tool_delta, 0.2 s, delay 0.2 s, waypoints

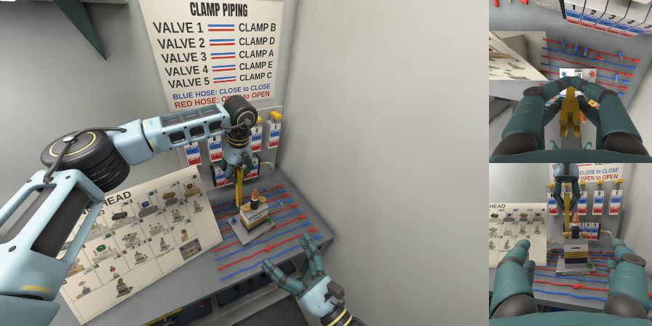R 112 462 205, -51 -7 86, 86 0 51, 112, tips 19 -66 131, 19 66 131, -19 66 131, -19 -66 131. L -29 381 416, -8 99 10, 84 1 55, 0, tips 19 6 130, 19 -5 130, -19 -13 131, -19 13 131. Base. Camera 1473, 0 62 78, 100 0 0

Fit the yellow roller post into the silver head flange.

R500500500501500499500t500500500i500500500m500500500r500500500 L498525524499500500500t500490495i500517491m500519491r500482491 B500500500
